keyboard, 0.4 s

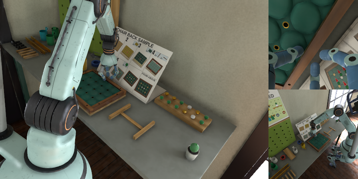R -76 623 952, 2 100 0, 68 -1 74, 29, tips 0 -28 146, 16 13 144, -14 12 145. Base. Camera 678, 7 59 81, 99 -12 0

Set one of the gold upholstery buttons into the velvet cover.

> d1 r10 z5 thumb 0 5 -1 index 4 0 2 middle -6 2 1
